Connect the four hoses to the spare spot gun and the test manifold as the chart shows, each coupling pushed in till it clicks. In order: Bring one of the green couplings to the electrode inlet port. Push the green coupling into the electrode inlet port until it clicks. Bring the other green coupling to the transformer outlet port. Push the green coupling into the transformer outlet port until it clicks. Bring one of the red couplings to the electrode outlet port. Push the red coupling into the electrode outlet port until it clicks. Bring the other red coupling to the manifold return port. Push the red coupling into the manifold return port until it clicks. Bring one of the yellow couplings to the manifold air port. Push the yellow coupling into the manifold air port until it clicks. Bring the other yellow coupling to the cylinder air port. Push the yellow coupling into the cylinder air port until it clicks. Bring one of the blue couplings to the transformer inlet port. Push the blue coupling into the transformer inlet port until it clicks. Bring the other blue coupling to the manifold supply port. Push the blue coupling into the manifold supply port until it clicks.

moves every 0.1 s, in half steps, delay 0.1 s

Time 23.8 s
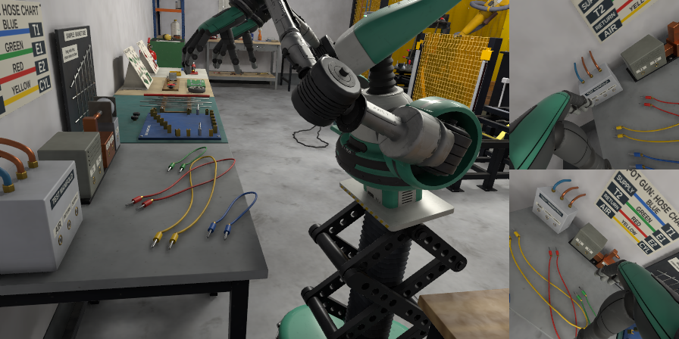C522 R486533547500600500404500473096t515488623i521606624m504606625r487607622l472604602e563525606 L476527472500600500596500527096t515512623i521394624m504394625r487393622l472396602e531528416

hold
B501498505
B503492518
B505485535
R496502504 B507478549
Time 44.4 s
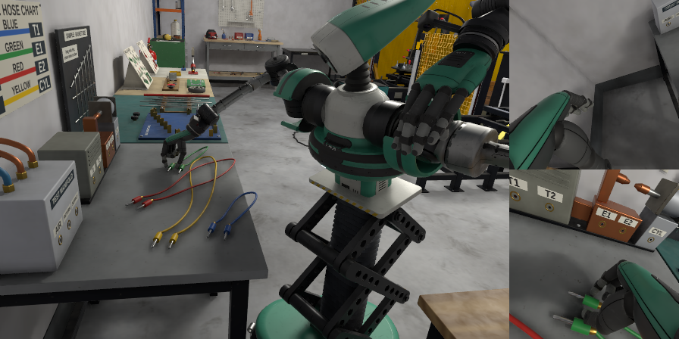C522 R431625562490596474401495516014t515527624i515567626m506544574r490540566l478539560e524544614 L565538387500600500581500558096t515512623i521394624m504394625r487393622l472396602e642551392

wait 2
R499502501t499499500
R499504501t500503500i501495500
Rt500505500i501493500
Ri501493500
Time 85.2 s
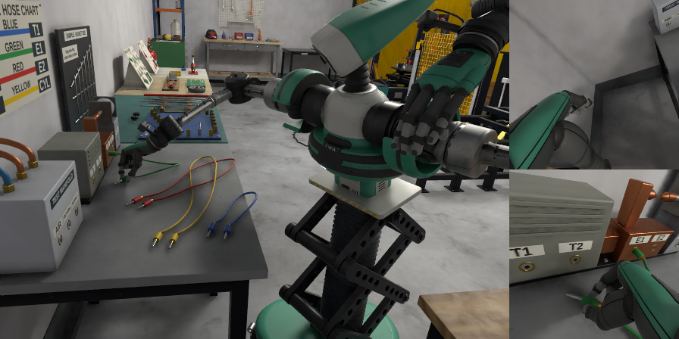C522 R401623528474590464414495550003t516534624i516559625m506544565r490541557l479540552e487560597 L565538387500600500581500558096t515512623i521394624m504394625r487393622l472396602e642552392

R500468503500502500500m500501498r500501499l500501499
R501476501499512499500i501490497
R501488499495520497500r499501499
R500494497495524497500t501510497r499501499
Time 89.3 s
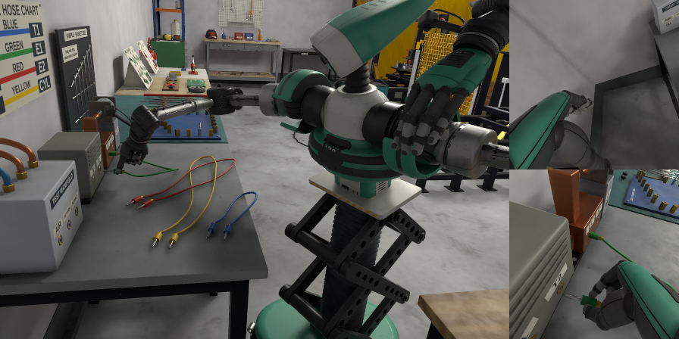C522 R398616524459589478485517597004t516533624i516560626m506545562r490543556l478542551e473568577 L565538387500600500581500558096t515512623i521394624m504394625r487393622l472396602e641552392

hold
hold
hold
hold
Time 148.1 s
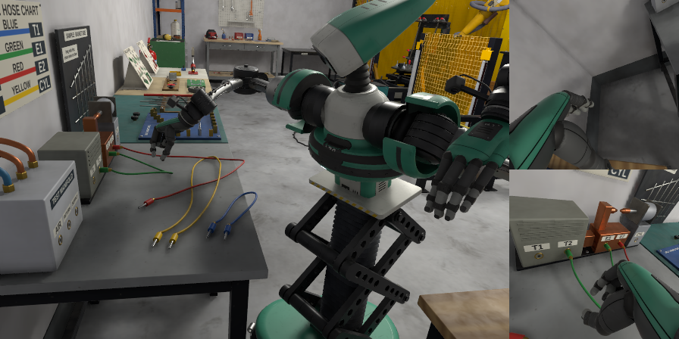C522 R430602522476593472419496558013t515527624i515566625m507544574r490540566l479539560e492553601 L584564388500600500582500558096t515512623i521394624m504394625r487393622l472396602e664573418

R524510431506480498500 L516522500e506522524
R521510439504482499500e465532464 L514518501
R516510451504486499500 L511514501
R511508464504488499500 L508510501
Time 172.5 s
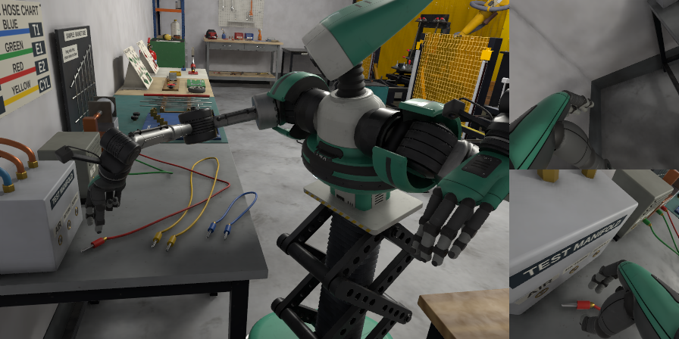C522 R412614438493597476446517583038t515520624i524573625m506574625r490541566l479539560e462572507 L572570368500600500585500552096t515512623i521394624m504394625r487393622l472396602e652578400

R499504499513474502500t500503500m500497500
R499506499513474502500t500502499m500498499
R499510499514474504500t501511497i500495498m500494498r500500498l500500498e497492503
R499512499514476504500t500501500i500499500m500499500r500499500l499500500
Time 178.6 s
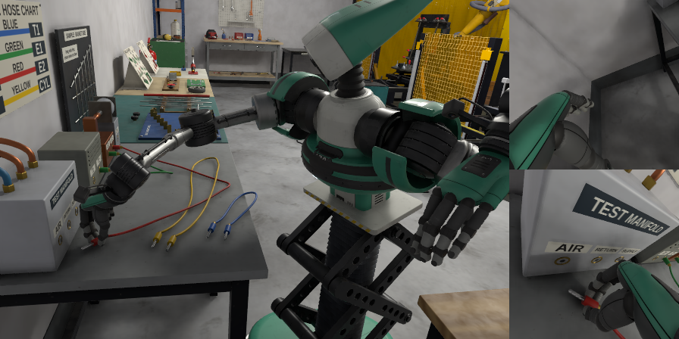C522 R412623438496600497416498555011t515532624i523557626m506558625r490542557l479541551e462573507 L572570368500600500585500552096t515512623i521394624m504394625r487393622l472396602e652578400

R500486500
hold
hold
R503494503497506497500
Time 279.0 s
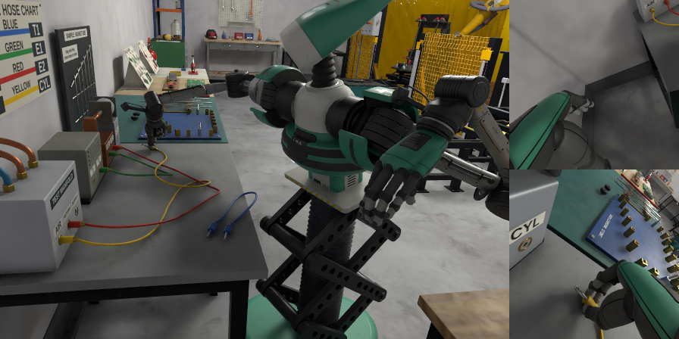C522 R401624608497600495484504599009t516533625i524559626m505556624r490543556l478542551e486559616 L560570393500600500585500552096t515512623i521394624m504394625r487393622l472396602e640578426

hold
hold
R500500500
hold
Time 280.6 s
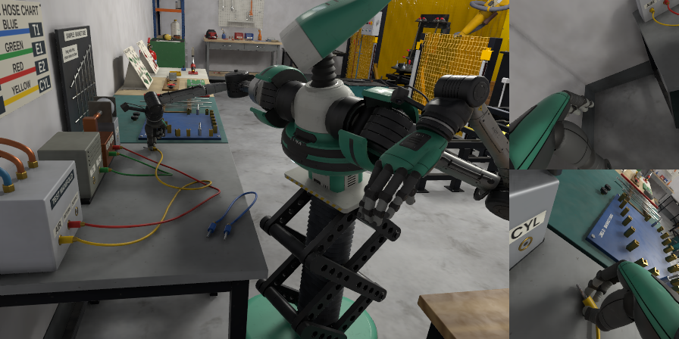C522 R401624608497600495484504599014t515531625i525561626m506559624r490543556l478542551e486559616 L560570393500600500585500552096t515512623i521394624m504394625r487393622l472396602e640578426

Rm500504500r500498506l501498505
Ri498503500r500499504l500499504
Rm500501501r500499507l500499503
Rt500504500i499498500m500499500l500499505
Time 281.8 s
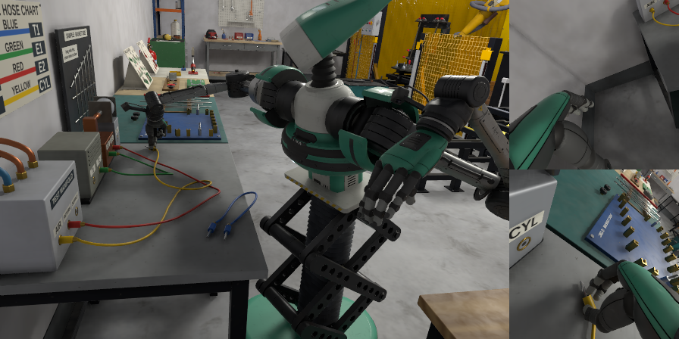C522 R402624608497600495484504599014t516533623i524563625m506561624r490541560l479540555e487559616 L560570393500600500585500552096t515512623i521394624m504394625r487393622l472396602e640578426

R513500502m500500501
R513500502t499499500r500500501l501499501
R511500501r500500502l501499502
R511500501500502500500r500500501l500500501
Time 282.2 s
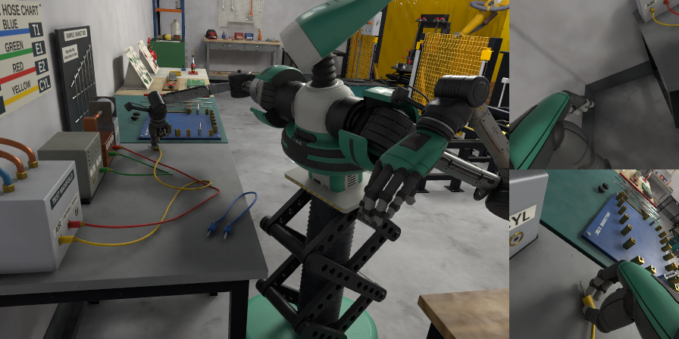C522 R405624609497600495484504599015t516532624i524563625m506561625r490541559l479541554e489559617 L560570393500600500585500552096t515512623i521394624m504394625r487393622l472396602e640578426

R511500504503508500500t500501500i500501500r500500499l500501499
R511500504503512500500t500499500m500501499
R511500501503512500500t500501500m500500499l500500499
R511500501503516500500t499499500m500501500
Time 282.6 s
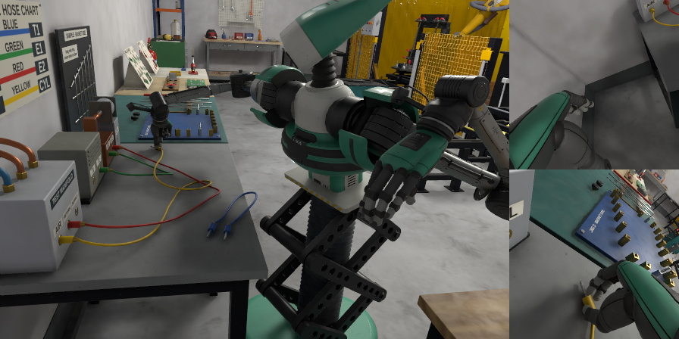C522 R407623609496600497489503599016t516532624i524564625m506561625r490541560l479541554e490559618 L560570393500600500585500552096t515512623i521394624m504394625r487393622l472396602e640578426

R511500501501524499500t499499500i500501500m500502500
R510500499501528499500t499498500i500502500
R507500496503530500500t499498500
R503500497504532499500t499498500i500502500m500501500
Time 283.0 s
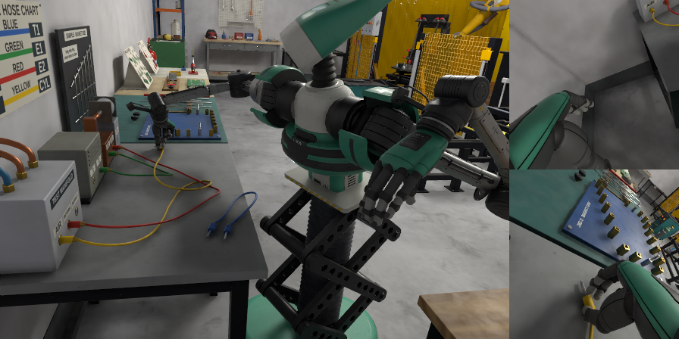C522 R410623609496600499505501600018t516531624i524565625m506563624r490541559l478541554e488559617 L560570393500600500585500552096t515512623i521394624m504394625r487393622l472396602e640578426

R503500500504532499500i500501500
R503500500501532499500
R500500500501532499500i500499500
R500500500501530499500
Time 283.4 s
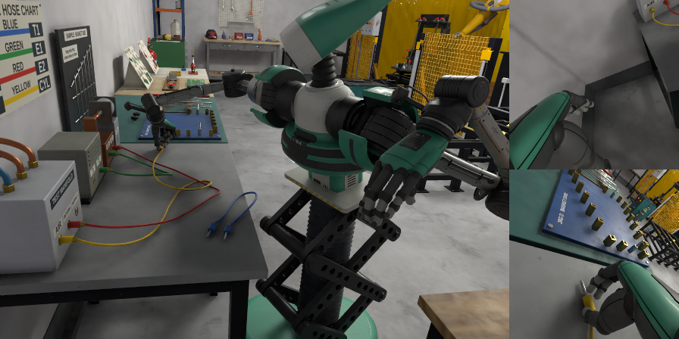C522 R410624609496600502529499596021t516529624i524567625m506564624r490541559l478541554e482558614 L560570393500600500585500552096t515512623i521394624m504394625r487393622l472396602e640578426

R500500500501530499500m500502500l500500501
R500500500500524500500r500500502l500500502
Rt500499500i500501500m500502501r500499504
R500498500500502500500r500499505l500500502
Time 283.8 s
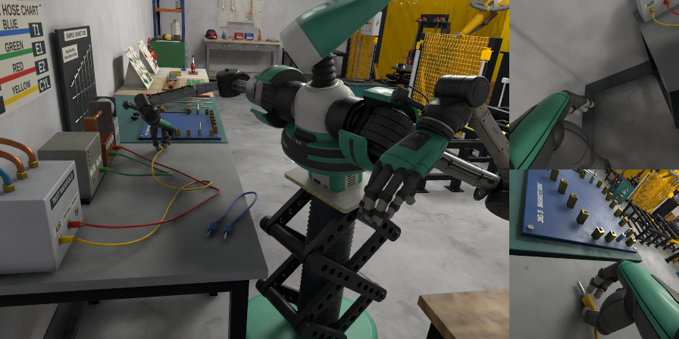C522 R410624609497600504549498587022t515529624i524566625m506565624r490541560l478541555e477558611 L560570393500600500585500552096t515512623i521394624m504394625r487393622l472396602e640578426

Rt500499501m500501501r500499503
Rr500500502l500500502
Rt500499500
Rr500500501l501498503
R500500500500506500500r500500501
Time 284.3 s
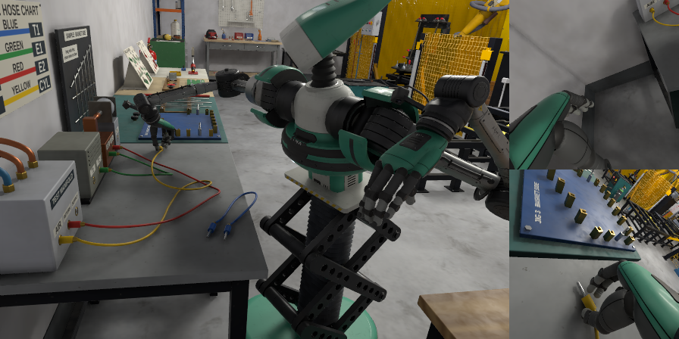C522 R410624609497600504550498587024t515527624i524567625m506567625r490540565l478541558e477558611 L560570393500600500585500552096t515512623i521394624m504394625r487393622l472396602e640578426

R500500500500512500500m500501500l500499501
R500500500500520500500
R500498500499526499500
R499498501499528499500l501500500
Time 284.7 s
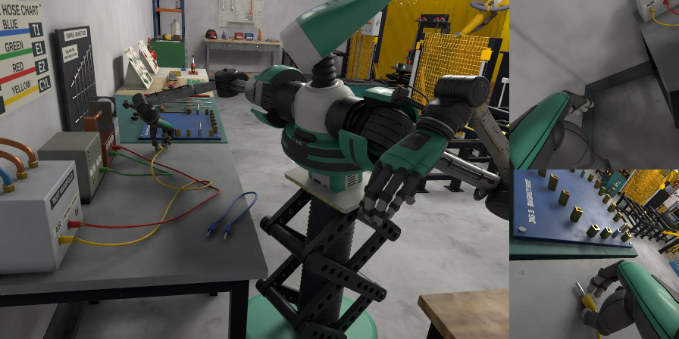C522 R410624609498600504557498582025t515527624i524567625m506567625r490540566l478539560e476558610 L560570393500600500585500552096t515512623i521394624m504394625r487393622l472396602e640578426

R499500501500528500500t500499500i500501500
R499500501500528500500
R500498500499528499500
R500498500499528499500
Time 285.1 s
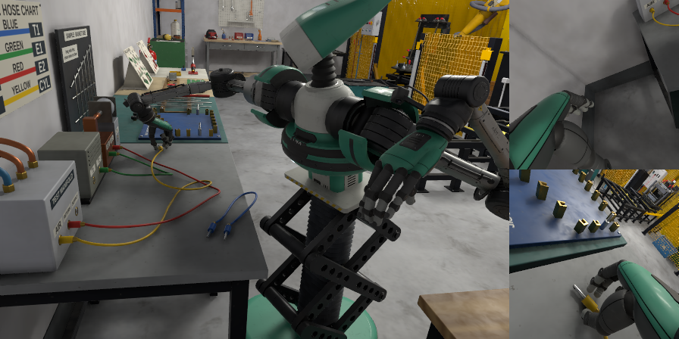C522 R410624609499600504573498568026t515526624i524567625m506567625r490540566l479539560e472557607 L560570393500600500585500552096t515512623i521394624m504394625r487393622l472396602e640578426

R499500501500528500500
R500500500500526500500
R500498500499522499500m500501500
R500498500499518499500
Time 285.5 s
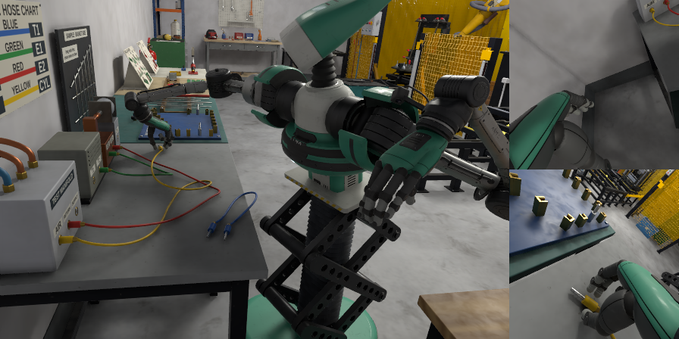C522 R410624609500600503586498551027t515526624i524567625m506567625r490540566l479539560e469557604 L560570393500600500585500552096t515512623i521394624m504394625r487393622l472396602e640578426

R500498500500512500500
R500500500500506500500
R500500500
hold
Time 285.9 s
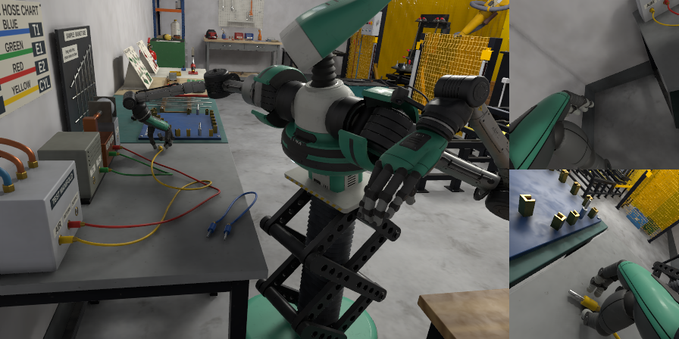C522 R410623609501600503590498543027t515526624i524567625m506568625r490540566l479539560e467557603 L560570393500600500585500552096t515512623i521394624m504394625r487393622l472396602e640578426

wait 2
R501500499501502501500
R501502499
R500502500499500501500
R500504500
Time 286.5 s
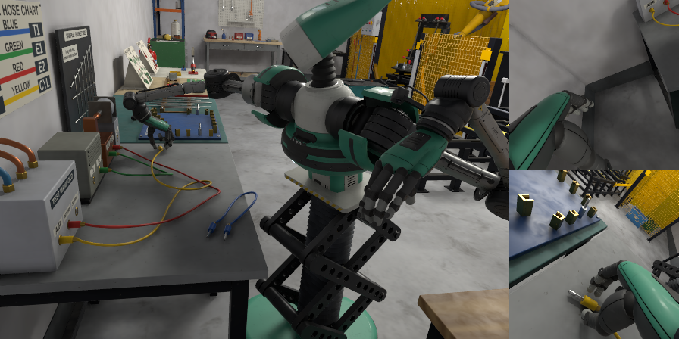C522 R410624609501600503591498542027t515526624i524567625m506568625r490540566l479539560e468557603 L560570393500600500585500552096t515512623i521394624m504394625r487393622l472396602e640578426

hold
R501504499
R500504500
R500504500
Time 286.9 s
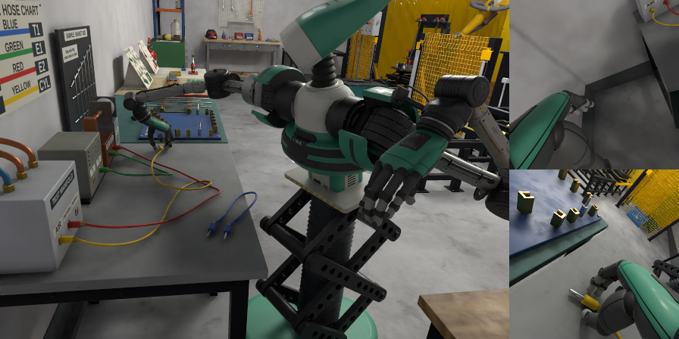C522 R410624609500600502591499542027t515526624i524567625m506568625r490540566l479539560e468558603 L560570393500600500585500552096t515512623i521394624m504394625r487393622l472396602e640578426

R500504500
R500504500
R501506501
R500500500t500499501
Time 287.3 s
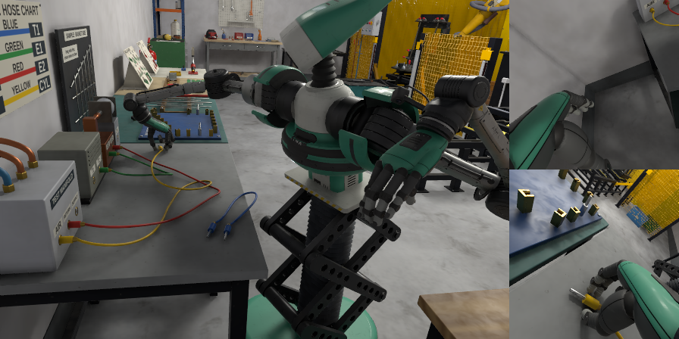C522 R410625609500600502591499542027t515526624i524567625m506568625r490540566l479539560e467558603 L560570393500600500585500552096t515512623i521394624m504394625r487393622l472396602e640578426

hold
hold
Rt499499500
hold
hold
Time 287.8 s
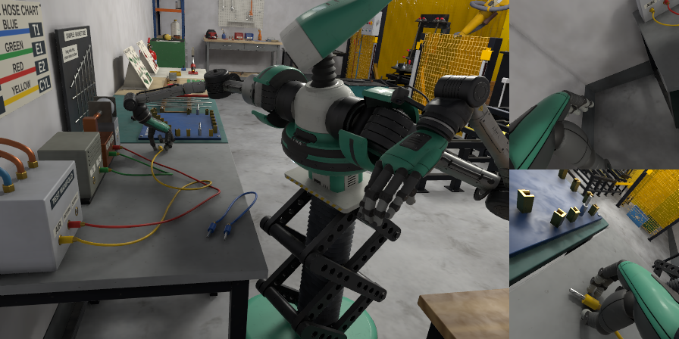C522 R410625609500600502591499542027t515526624i524567625m506568625r490540566l479539560e468558603 L560570393500600500585500552096t515512623i521394624m504394625r487393622l472396602e640578426

R500502500
R500504500t500503500i500498500m500497500
Rt500505500i500496500m500495500
Rm500495500
Rt500506500i500496500m500495500
Ri500496500m500495500
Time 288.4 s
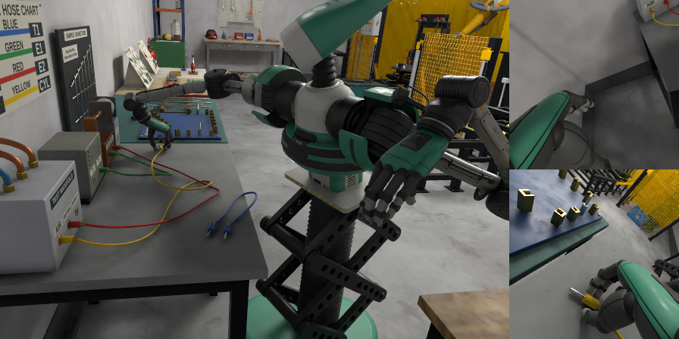C522 R410625609500600502591499542021t516528625i524564625m506563625r490540566l479539560e468558603 L560571393500600500585500552096t515512623i521394624m504394625r487393622l472396602e640578426

Rt499506500i500496501m500495500
Rt499507499i500496500m500495499
Rt499508499i500494500m500494500
Rt499503499i500493500m500499500
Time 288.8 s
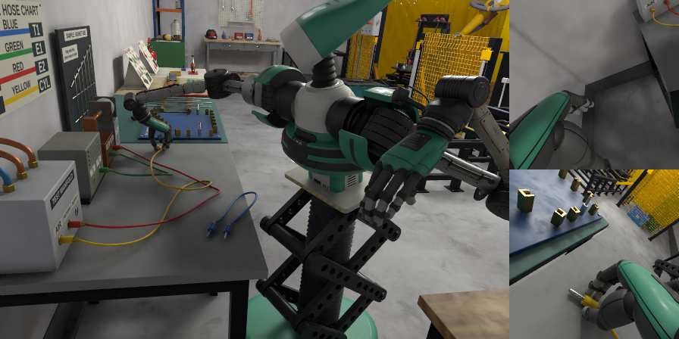C522 R410625609500600502591499542013t515530625i524559626m506558626r490540566l479539560e468558603 L560571393500600500585500552096t515512623i521394624m504394625r487393622l472396602e640578426

Rt500509498i499497499m500498499
Rt501518494i498495497m500494496r500500497l500500498
Rt502527490i498491495m499490494l500500497
Ri498490495m499490494r500500497
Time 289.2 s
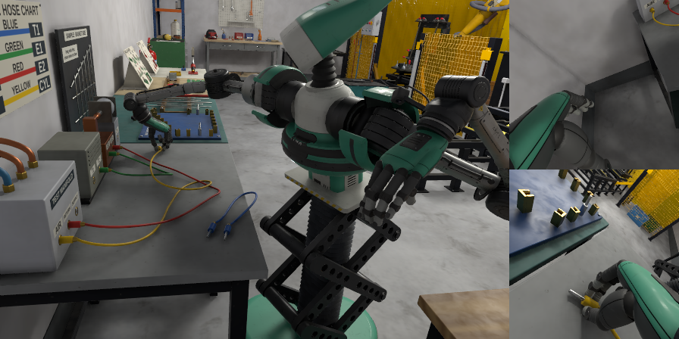C522 R410625609500600502591499542011t515532625i524558626m506557625r490540564l479539558e468558603 L560571393500600500585500552096t515512623i521394624m504394625r487393622l472396602e640578426

Ri498489496m499489495r500500497l501501497
Rr500500497
Rt503528489i497487495m500487494r500500497l501501498
R501498501t504531487i497485494m500485493r500500497l500500498
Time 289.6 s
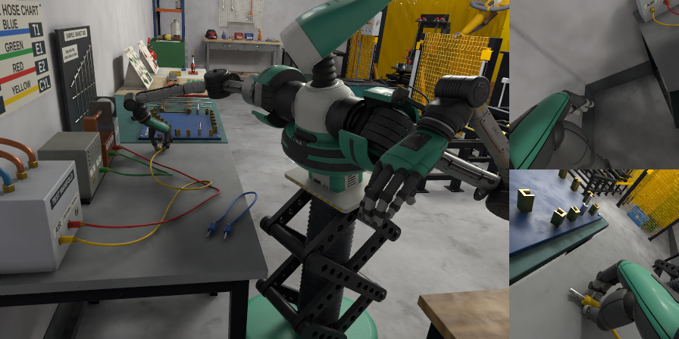C522 R410625609500600502591499542010t515533624i524558625m505558625r490540561l479540555e468558603 L560571393500600500585500552096t515512623i521394624m504394625r487393622l472396602e640578426

R501494501t504532486l500500498
R500486503i498484493m499485492r500501498l500500498
R500482503m498485492l500501498
R500482500
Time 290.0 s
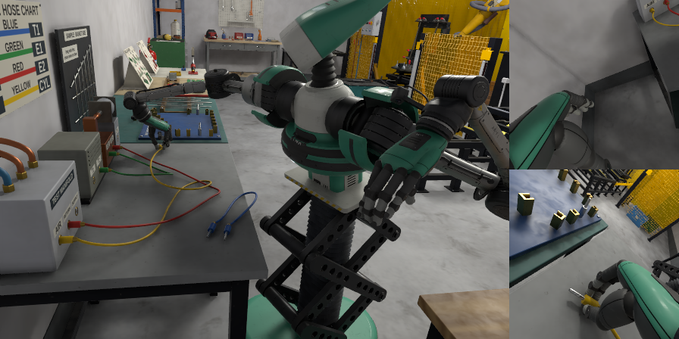C522 R410623609500600502591499542010t516533625i524558625m508558625r490541558l479540552e468558603 L559570393500600500585500552096t515512623i521394624m504394625r487393622l472396602e640578426

R501484499i496485494r499501499
R501490499
R500496500
Rr500501499l500501499
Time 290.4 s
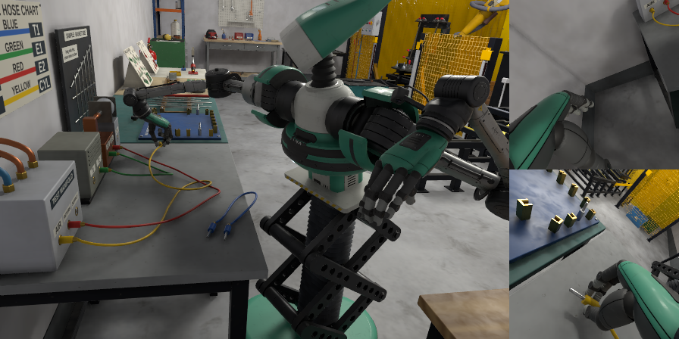C522 R410621609500600502591499542010t515533624i524558625m506558625r490542557l479541551e468557604 L560570393500600500585500552096t515512623i521394624m504394625r487393622l472396602e640578426

hold
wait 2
R498494504500494503500
R496488511498486507500
R495484518496480511500
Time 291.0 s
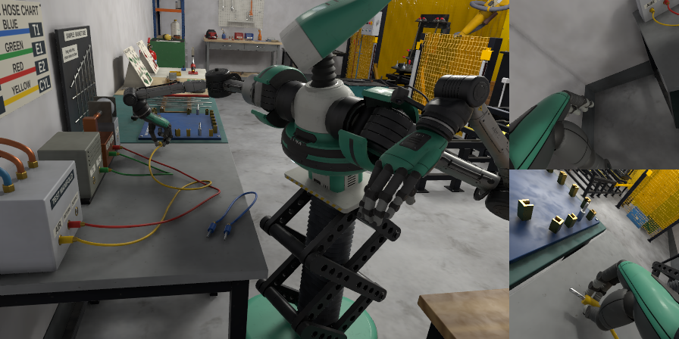C522 R410620609500600502590499544010t515533624i524558625m505557625r490542556l478542550e469557604 L559570393500600500585500552096t515512623i521394624m504394625r487393622l472396602e640578426

R493484519496476511500
R492486521496472511500
R488486519496472511500
R486488520495472510500
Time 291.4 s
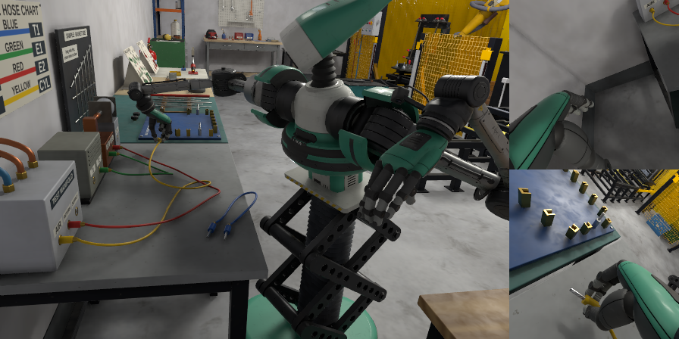C522 R408617613493600499582507557010t516533624i524558625m505557625r490542556l478542550e474557609 L560570393500600500585500552096t515512623i521394624m504394625r487393622l472396602e640578426

R483490517495472507500
R482490516495470507500
R481492514495470507500
R479492513495470507500
